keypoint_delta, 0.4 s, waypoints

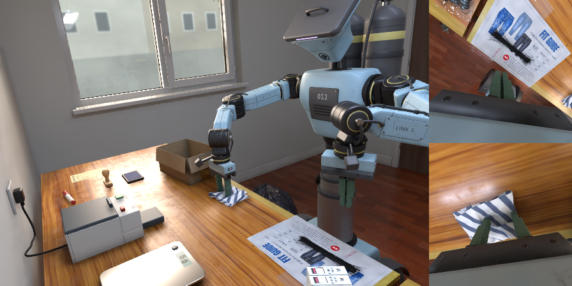R -8 494 977, 0 100 -1, -52 1 86, 46. L 291 371 629, 0 100 0, -83 0 56, 3. Camera 510, -3 30 96, 100 9 0

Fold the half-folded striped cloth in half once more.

R500474499502500499497499507 L500500500495500502503500497
